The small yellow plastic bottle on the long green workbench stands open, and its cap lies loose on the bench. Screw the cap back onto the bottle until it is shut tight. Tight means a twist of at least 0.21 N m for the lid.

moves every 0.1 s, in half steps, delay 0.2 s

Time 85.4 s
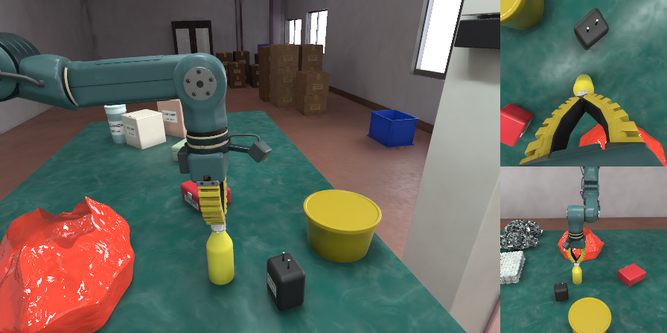C525 R486573358502600500497500400000e410509364

R496500499500500502500
R498496500
R500494500500500502500
R502492500500500502500
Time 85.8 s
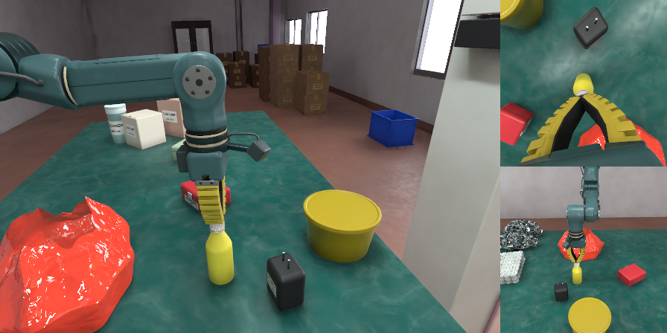C525 R485572358502600500497500400000e410509364

hold
R500500500500500502517
hold
hold
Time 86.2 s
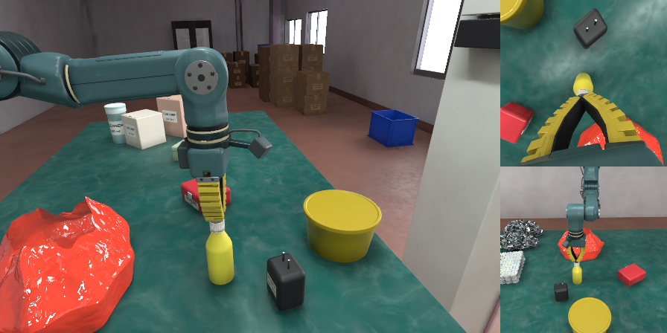C525 R486571358501600500497500400000e411508364

hold
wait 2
R500502500
R500506502502500500500
R500506502
